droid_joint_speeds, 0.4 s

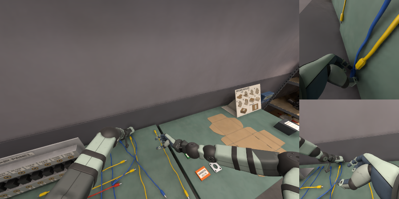R joints 93 44 55 113 -7 11 -28, 480 0 1032, -15 83 -53, 98 18 0, 29, tips 12 11 105, 12 68 106, 5 37 62, -9 34 56. L joints 86 -3 -17 56 -12 19 -38, 669 247 832, 34 41 -85, -77 64 0, 16, tips 12 -19 104, 12 -60 105, 5 -37 62, -9 -34 56. Torso joints 836. Base. Camera 143 9 1586, 81 9 -58, 11 -99 0

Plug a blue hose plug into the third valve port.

[0.00, 0.00, 0.00, 0.00, 0.00, 0.00, 0.00, 0.65, 0.000, 0.000, 0.000, 0.000, 0.000, 0.000, 0.000, 0.000, 0.000, 0.000, 0.000, 0.000, 0.00, 0.00, 0.00, 0.00, 0.00, 0.00, 0.00, 0.93, 0.002, -0.007, 0.000, 0.003, 0.014, 0.000, 0.000, 0.000, 0.000, 0.000, 0.000, 0.000, 0.000, 0.000, 0.000, 0.000]
